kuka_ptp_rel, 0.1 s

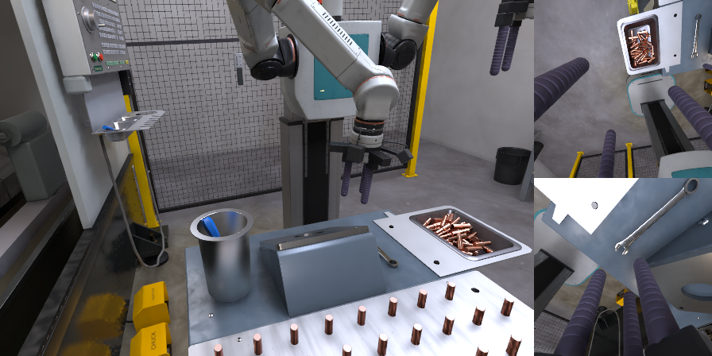R joints 130 22 34 117 -46 -57 -16, 488 -135 807, -8 -5 -100, 100 5 -8, 44. L joints 162 13 17 101 3 -78 43, 563 189 1079, 0 0 -100, 0 -100 0, 116. Torso joints 662. Camera 1092 -512 1137, -90 23 -38, 26 96 -5

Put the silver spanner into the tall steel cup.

R: PTP_REL {A1 -1.01, A2 -0.84, A3 -0.77, A4 0.36, A5 -3.61, A6 2.89, A7 2.49}
